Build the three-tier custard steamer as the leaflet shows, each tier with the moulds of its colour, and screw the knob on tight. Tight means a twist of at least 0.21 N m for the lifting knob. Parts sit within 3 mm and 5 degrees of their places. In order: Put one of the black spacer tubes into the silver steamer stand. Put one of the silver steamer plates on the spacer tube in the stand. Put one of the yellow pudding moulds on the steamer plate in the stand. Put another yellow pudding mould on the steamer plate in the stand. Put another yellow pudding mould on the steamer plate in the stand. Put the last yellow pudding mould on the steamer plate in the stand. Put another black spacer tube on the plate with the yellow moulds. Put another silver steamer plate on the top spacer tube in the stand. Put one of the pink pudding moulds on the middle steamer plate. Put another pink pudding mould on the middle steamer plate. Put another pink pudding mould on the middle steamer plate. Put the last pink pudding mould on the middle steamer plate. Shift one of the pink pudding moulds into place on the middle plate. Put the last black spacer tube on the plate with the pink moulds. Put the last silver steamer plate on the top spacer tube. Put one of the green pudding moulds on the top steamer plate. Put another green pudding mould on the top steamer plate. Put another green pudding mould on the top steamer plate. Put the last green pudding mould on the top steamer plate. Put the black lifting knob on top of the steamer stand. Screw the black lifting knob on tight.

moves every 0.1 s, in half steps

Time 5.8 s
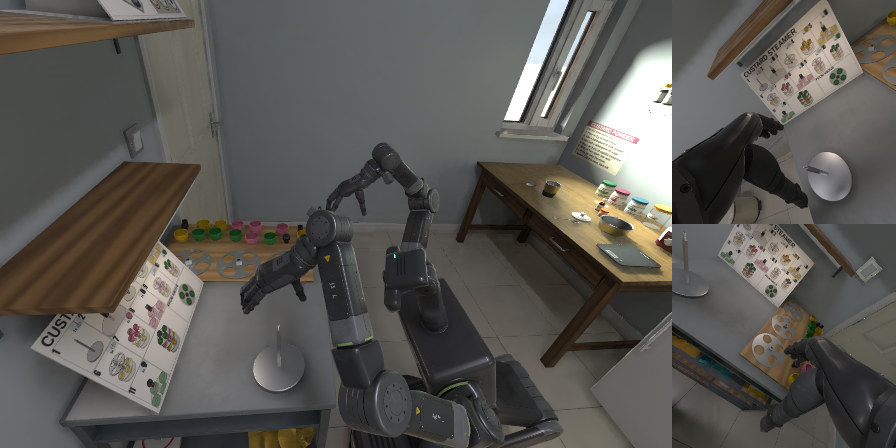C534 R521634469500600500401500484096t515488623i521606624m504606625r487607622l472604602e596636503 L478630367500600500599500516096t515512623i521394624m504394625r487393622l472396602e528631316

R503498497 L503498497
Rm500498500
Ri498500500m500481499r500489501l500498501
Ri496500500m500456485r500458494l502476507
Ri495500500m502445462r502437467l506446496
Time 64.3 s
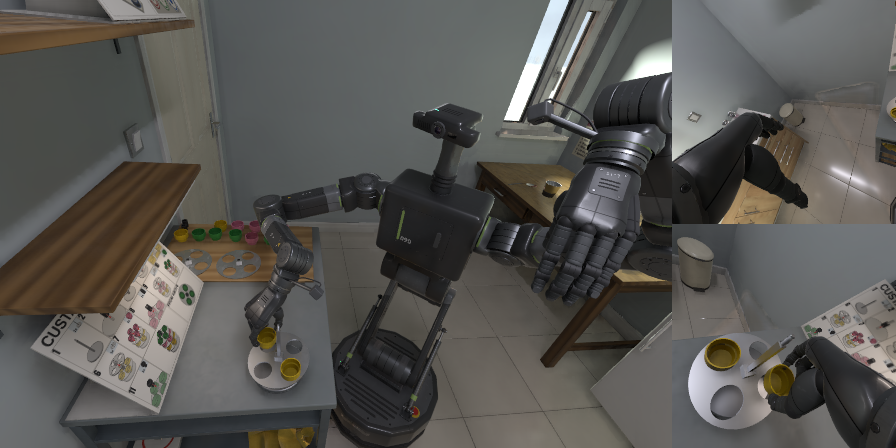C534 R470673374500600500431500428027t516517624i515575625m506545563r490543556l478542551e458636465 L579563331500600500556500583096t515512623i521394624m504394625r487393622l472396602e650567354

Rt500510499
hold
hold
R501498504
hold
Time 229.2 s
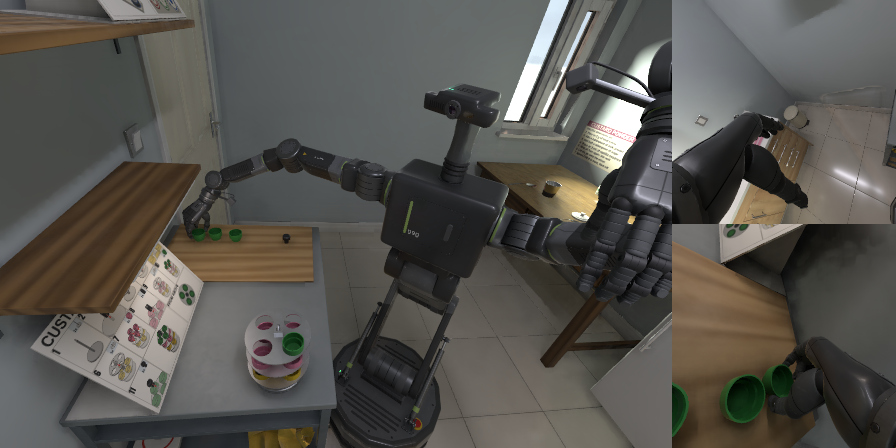C534 R381685493486598510444500417030t515515624i515576626m506544574r490540566l479539560e470606514 L579550319500600500556500583096t515512623i521394624m504394625r487393622l472396602e644560338

Rt500499500i500499500
Rt500504499i500496499
Rt500508499i501492499m500500497r500500497l501501498
R503496495t500511499i501490499
R504496492t500511499i501489499m500500497r500500497l501500497
Rt501511499i501489498m500500497r500500497l500500497
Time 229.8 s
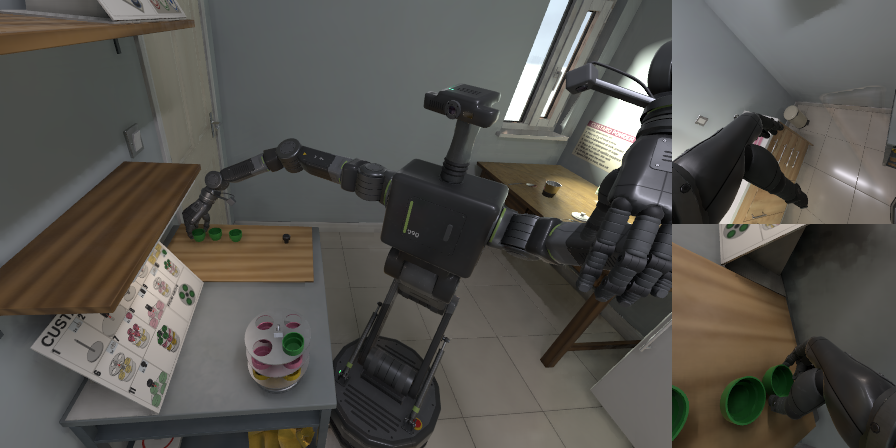C534 R381685493486598510444500417028t515516624i515574626m506544571r490540563l479540558e470606514 L579550319500600500556500583096t515512623i521394624m504394625r487393622l472396602e644560338

Rm500500497r500500497
Rm500500497r500500497l500500498
Rm500500497r500500497l500501498
R500494497
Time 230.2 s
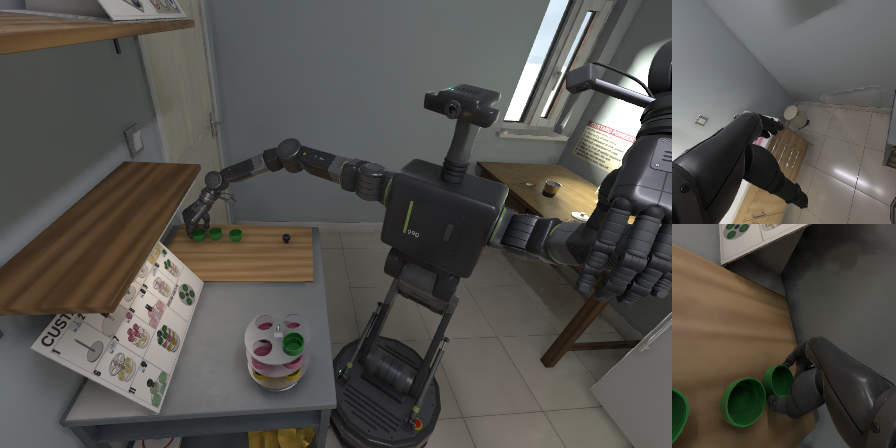C534 R381685492486598510444500417028t515516624i515574625m506544567r490540560l479540554e470606514 L579550319500600500556500583096t515512623i521394624m504394625r487393622l472396602e644560338

R498482488m500500497r500501497l500501498
R502470475
R520462449
R540460428m500501498r499501499l500501498
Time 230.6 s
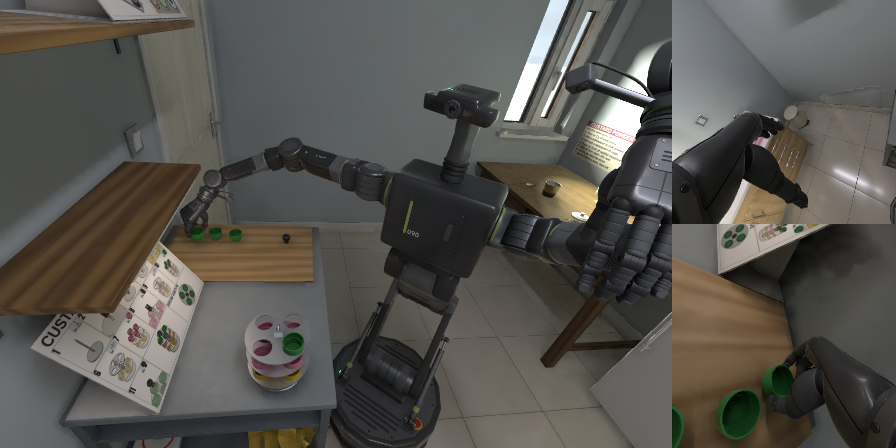C534 R382680487486598510444500417028t515516624i515574625m506544564r490541557l478541552e472605517 L579550319500600500556500583096t515512623i521394624m504394625r487393622l472396602e644560338

R556458414500498500500
R564460408
R567462406r500502499e519494523
R566464404
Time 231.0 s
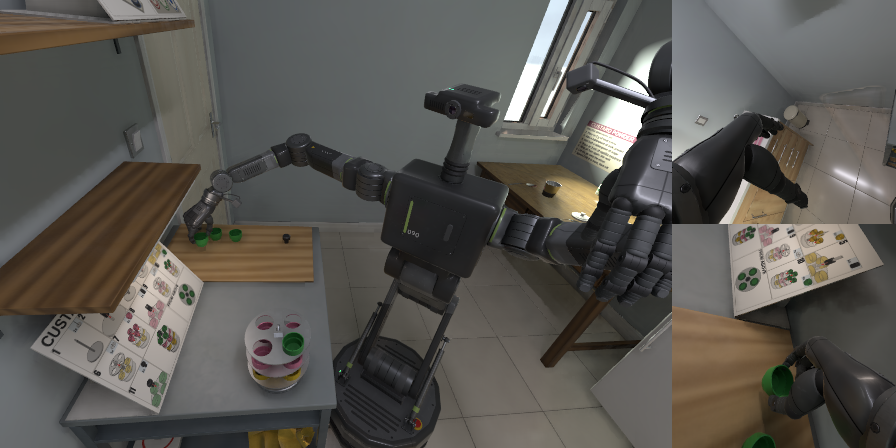C534 R394673470485598510445500417028t515516624i515574625m506545563r490542556l478542551e477603523 L579550319500600500556500583096t515512623i521394624m504394625r487393622l472396602e644560338

R564464405
R568464403
R567464406
R569464404500498500500
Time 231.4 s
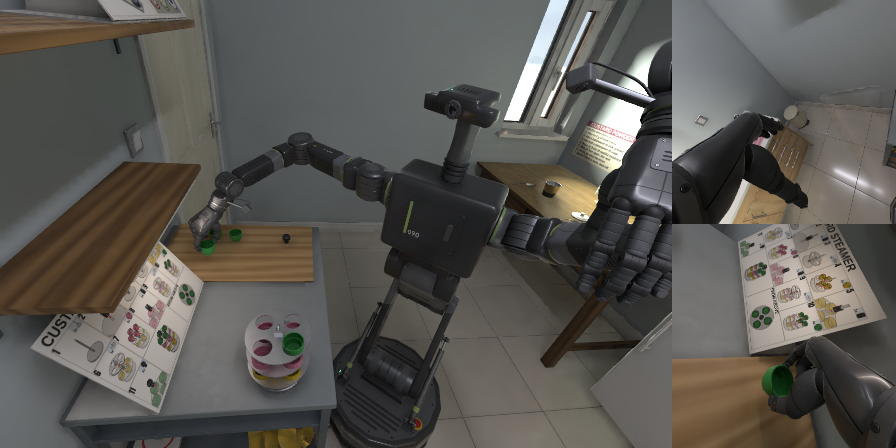C534 R407666451485598510444500417028t515516624i515574625m506545563r490543556l478542551e477602524 L579550319500600500556500583096t515512623i521394624m504394625r487393622l472396602e644560338

R567464406
R566466407
R569466404
R569466404
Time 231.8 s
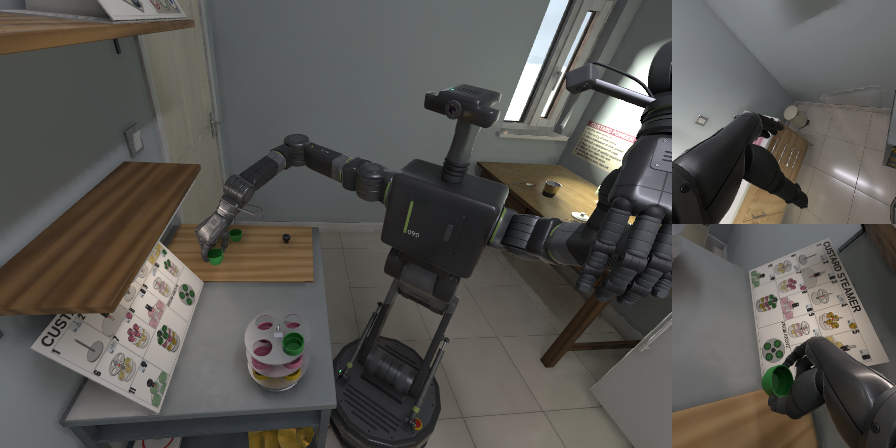C534 R421659432485598510445500416028t515516624i515574625m506545563r490543556l478542551e473602518 L579550319500600500556500583096t515512623i521394624m504394625r487393622l472396602e644560338

R570468406
R573470406499498498500
R573474409
R574476408
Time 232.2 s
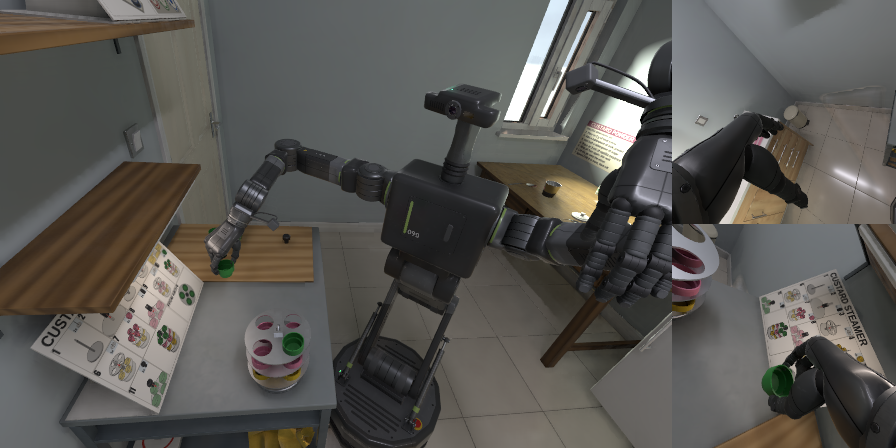C534 R433654416485598509446500416028t515516624i515574625m506545563r490543556l478542551e466604508 L579550319500600500556500583096t515512623i521394624m504394625r487393622l472396602e644560338

R577480408e460500417
R578482409e465496410
R577480411e468492402
R580482408500498500500
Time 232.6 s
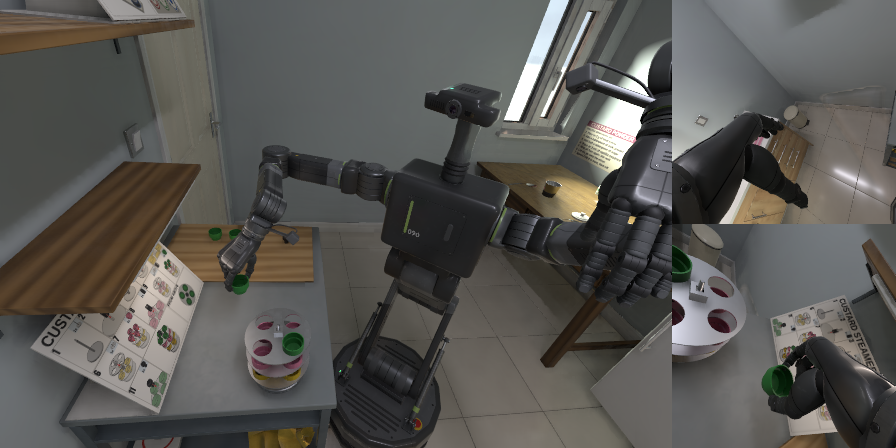C534 R450650396485598509446500416028t515516624i515574625m506545563r490543556l478542551e458604490 L579550319500600500556500583096t515512623i521394624m504394625r487393622l472396602e644560338

R578480409
R576482414
R568488423
R557494437
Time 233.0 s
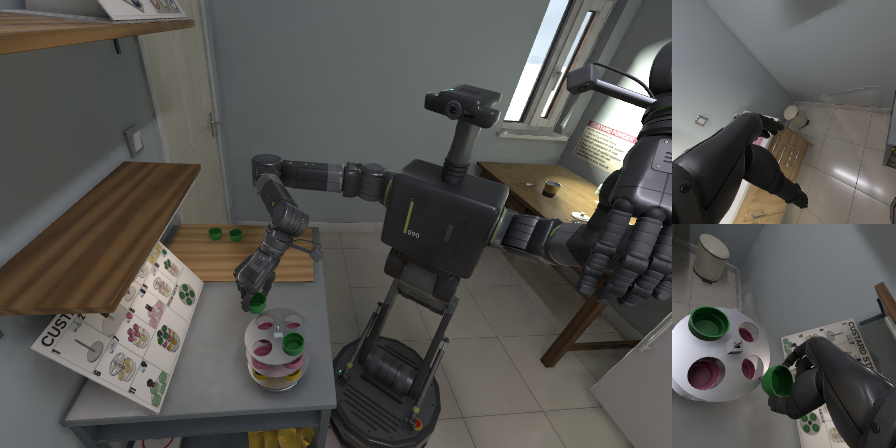C534 R463647380485598509446500416028t515516624i515574625m506545563r490543556l478542551e455603468 L579550319500600500556500583096t515512623i521394624m504394625r487393622l472396602e644560338

R538500461
R522504482e503496472
R509504495
hold
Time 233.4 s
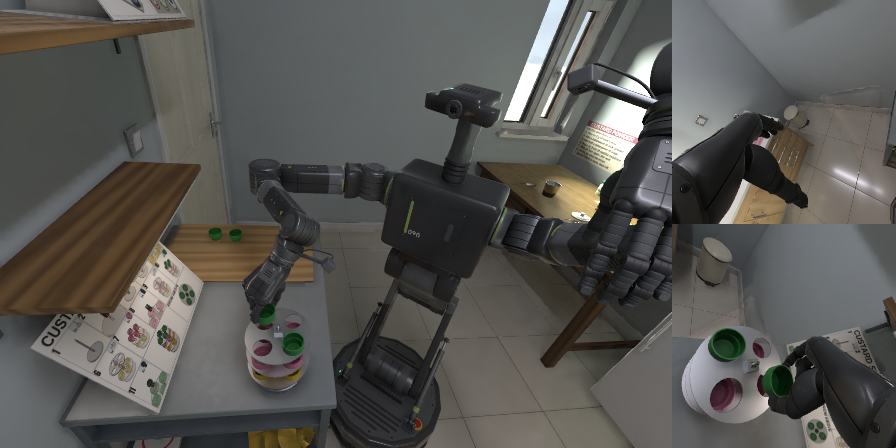C534 R470648372485598510446500416028t515516624i515574625m506545563r490543556l478542551e456603460 L579550319500600500556500583096t515512623i521394624m504394625r487393622l472396602e644560338

hold
hold
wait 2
R503498503
R501498507
